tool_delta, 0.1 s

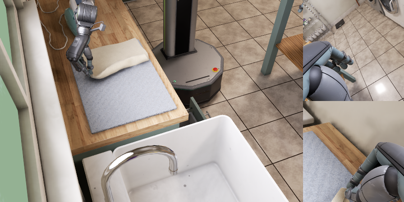R -297 941 1040, 23 96 -16, -67 4 -74, 0, tips 18 46 149, 20 61 149, 7 54 74, -12 51 67, -26 50 61. L 705 873 1314, 0 100 0, -34 0 94, 114, tips 18 13 147, 25 -124 148, 5 -124 149, -15 -125 145, -33 -123 122. Camera 1879, -2 73 68, 100 3 0

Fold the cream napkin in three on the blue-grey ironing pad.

R512508512498496497500t502513496i502489497m500500500r500500500l501500500 L500500500500500500500
